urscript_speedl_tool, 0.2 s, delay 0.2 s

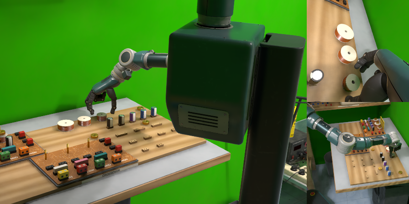R -163 656 1589, 0 100 0, -100 0 -8, 59, tips 15 9 124, 24 83 125, 6 83 125, -10 40 66, -21 39 59. Base. Camera 705, 2 36 93, 100 -4 0

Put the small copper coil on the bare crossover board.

speedl(in_tool([0.000, -0.003, 0.034, 0.00, 0.00, 0.00]), a=5)
rq_move(117)
set_thumb([0.000, 0.000, 0.000])
set_index([0.000, -0.005, 0.000])
set_middle([0.000, 0.000, 0.000])
set_ring([0.000, 0.000, -0.011])
set_little([0.000, 0.000, 0.000])
set_base([0.000, 0.000, 0.00])
